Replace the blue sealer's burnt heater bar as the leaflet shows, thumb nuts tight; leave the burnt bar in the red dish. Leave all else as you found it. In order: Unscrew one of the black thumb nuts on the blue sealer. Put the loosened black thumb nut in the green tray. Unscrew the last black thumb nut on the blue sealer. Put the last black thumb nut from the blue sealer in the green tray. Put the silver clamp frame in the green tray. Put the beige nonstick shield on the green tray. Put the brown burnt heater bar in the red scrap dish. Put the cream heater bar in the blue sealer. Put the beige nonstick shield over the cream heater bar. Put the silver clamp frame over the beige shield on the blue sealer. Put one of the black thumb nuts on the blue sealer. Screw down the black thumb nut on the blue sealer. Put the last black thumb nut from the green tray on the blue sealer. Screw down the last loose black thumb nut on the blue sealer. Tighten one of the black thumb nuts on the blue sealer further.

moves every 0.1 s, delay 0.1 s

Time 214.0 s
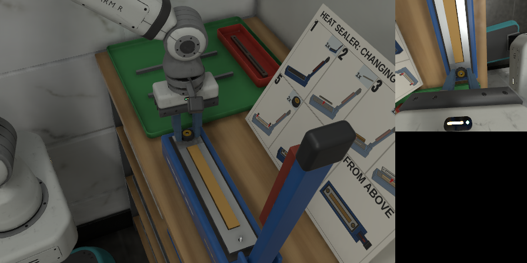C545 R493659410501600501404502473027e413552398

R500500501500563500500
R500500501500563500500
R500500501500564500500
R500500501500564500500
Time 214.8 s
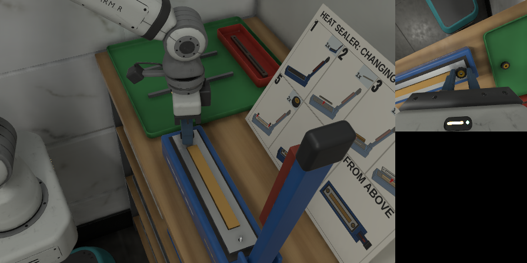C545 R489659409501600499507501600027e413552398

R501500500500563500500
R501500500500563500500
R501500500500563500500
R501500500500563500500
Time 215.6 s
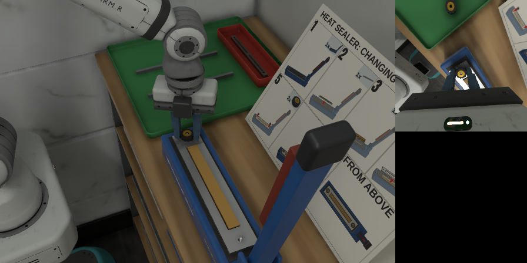C545 R489659413498600500596502472027e413552398

R500500500500563500500
R500500500500550500500
R500500500500526500500
hold
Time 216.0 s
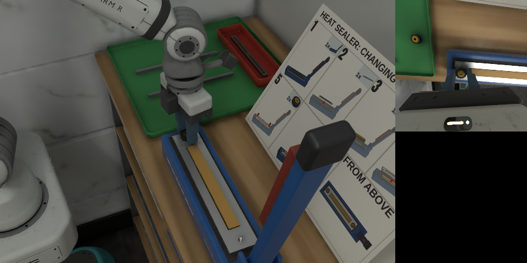C545 R491659413499600501543502410027e413552398

hold
hold
R500500500500500500515
R500500500500500500512
hold
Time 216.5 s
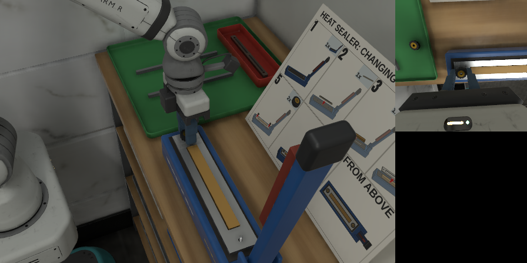C545 R491659413499600501537502407028e413552398

hold
R500497500
R500493500
R500486503500496500500
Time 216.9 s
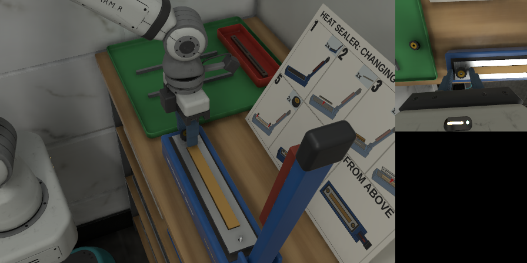C545 R491659413499600501537502407039e413552398

R500480507500489500500
R501481513500477500500
R501488521500464500500
R502495527500454500500
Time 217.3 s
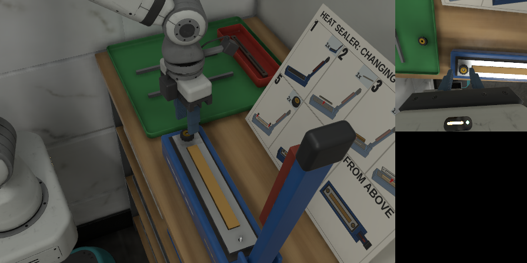C545 R491652416499600501552501415039e410552398

R502498529500450501500
R502499529500450501500
R501500529500450500500
R501500530501450500500
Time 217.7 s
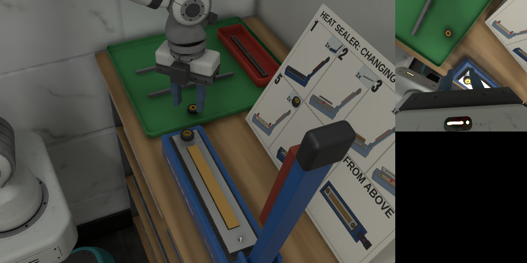C545 R490651427498600499594502466039e412552400

R501500529501450500500
R503502529500450500500
R501504528500450500500
R501511528500451500500
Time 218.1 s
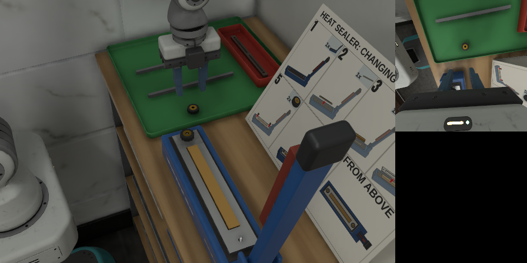C545 R490651437499600498593502536039e416553404

R501519526501455500500
R501528520501465500500
R501533511500480500500
R500529504500492500500
